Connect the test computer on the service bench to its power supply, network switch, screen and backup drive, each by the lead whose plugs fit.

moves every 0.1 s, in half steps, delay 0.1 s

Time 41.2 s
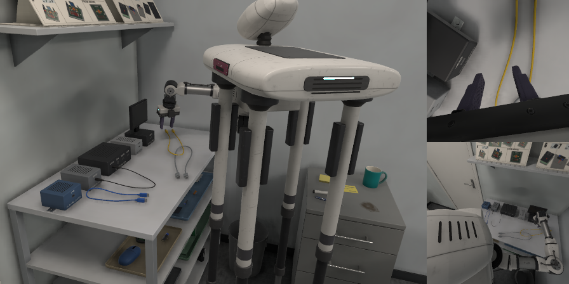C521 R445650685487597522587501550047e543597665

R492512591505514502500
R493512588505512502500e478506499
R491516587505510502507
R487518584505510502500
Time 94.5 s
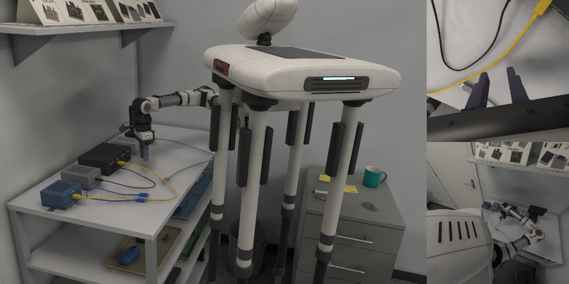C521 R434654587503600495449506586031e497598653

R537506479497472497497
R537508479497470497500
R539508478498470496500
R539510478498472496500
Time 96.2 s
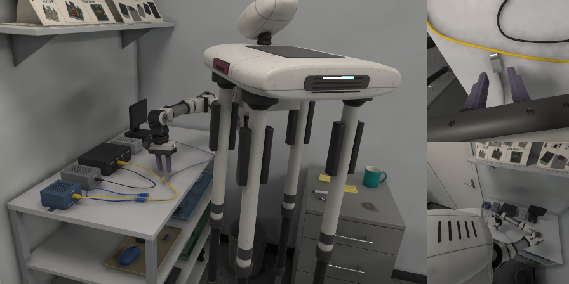C521 R457662575513599495409514539032e499605654

R503510497503500507503
R505518496503498512500
R505522496503498512500e505500502
R505524498502500510495
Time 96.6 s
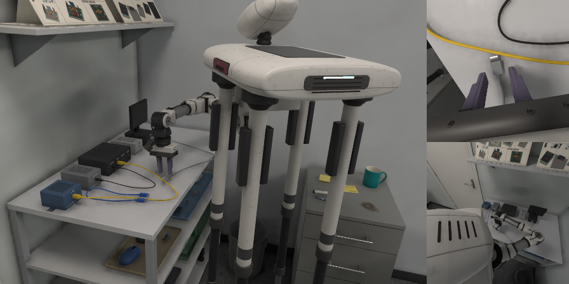C521 R458664575507600496408508539035e499606655

R505524498502500505494
R504526498
R501524497500500500504
R499520498
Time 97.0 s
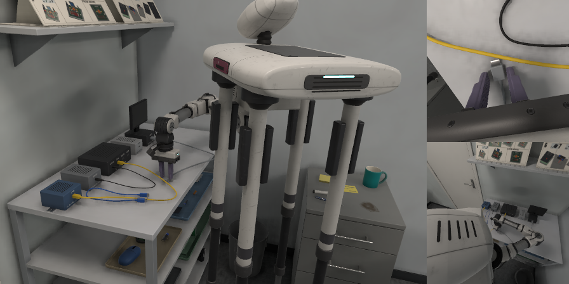C521 R458670574503600498408504539029e500607655

R500512500
R500506500
hold
hold
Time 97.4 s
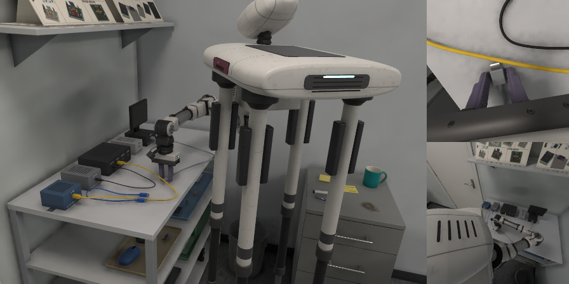C521 R458672574503600498408504539029e500609655

hold
R500500500500500500471
hold
hold
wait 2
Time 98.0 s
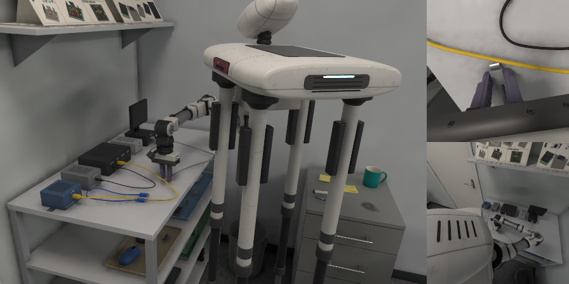C521 R458672574503600498408504539019e500609655

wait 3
R500488509501504502500
R501476517503508501500
R500470524503512501500
R499470527500516500500
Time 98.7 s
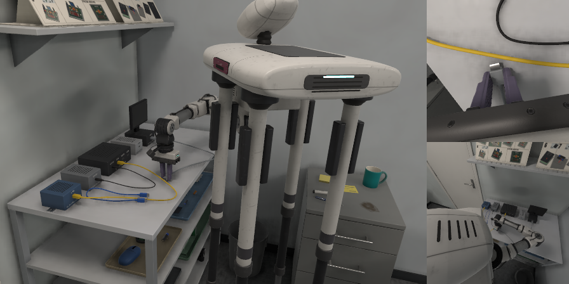C521 R458670576503600498409503541019e501607655

R492472532501522502500
R487474534501526502500e525482511
R479478536503528501500
R474480536503530501500
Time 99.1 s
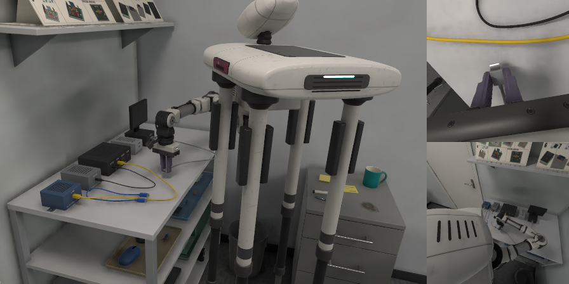C521 R457664582502600499416502554019e507604658

R472484535501532502500
R468484532502532504500
R467488530501532502500
R466492526503532501500e496488500
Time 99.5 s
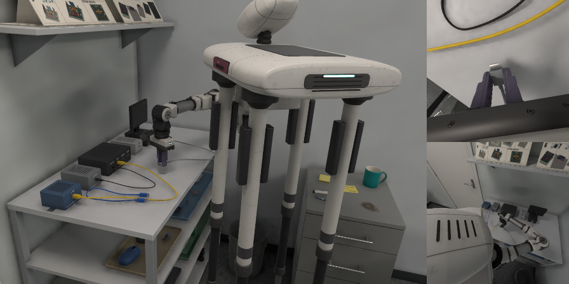C521 R451660589500600499430501572019e509602659

R469496525501532502500
R472496521501530502500
R471498519500530500500
R471500517500530500500
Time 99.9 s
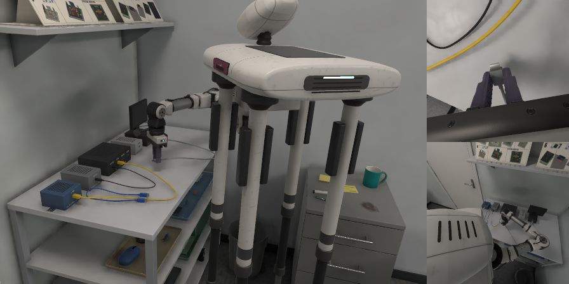C521 R445659594499600500448499585019e509601659

R472502517500530500500
R474502516500530500500
R474502516500530500500e489496496
R472504515500530500500
